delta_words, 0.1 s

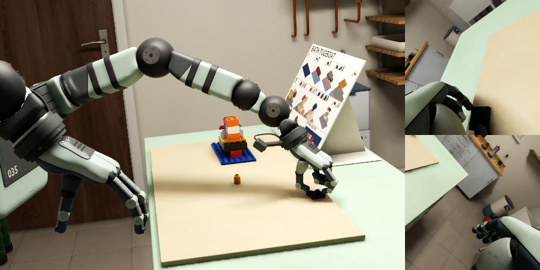R -149 277 633, 0 100 0, 100 0 -1, 81, tips 13 -10 103, 18 89 104, 3 89 105, -11 90 102. L 209 468 1137, 0 100 0, -85 0 53, 16, tips 14 -19 90, 14 -59 91, 5 -36 59, -8 -34 52. Base. Camera 490, -2 27 96, 100 8 0

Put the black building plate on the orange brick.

R right 0 L up 18 close 15t501495499i501506498m500500499r500499499 B500500500
